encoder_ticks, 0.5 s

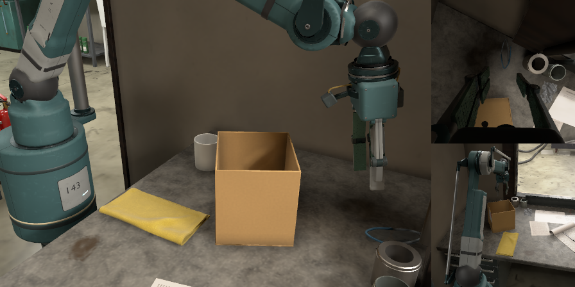R joints -2 37 114 4 82 -22, 1030 52 194, 14 7 -99, 41 -91 -1, 72. Torso joints 96. Camera 1117 -763 622, -45 78 -44, 87 50 0
2027,2470,3346,2091,2978,1793,72,96

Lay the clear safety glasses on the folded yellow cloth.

2018,2542,3380,2091,2967,1803,72,96
